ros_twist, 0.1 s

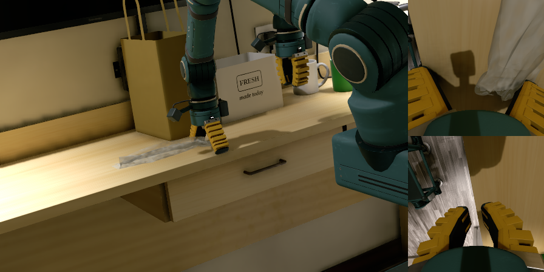R 560 -30 122, 0 0 -100, 100 0 0, 18. L 616 197 1, 1 0 -100, 100 -8 1, 87. Camera -754 952 444, 85 -46 -26, -50 -85 -14

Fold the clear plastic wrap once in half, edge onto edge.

right_twist: {linear: {x: 0.000, y: 0.000, z: 0.000}, angular: {x: 0.00, y: 0.00, z: 0.00}}
right_gripper: {position: 0.016}
left_twist: {linear: {x: 0.000, y: 0.000, z: 0.000}, angular: {x: 0.00, y: 0.00, z: 0.00}}
left_gripper: {position: 0.087}
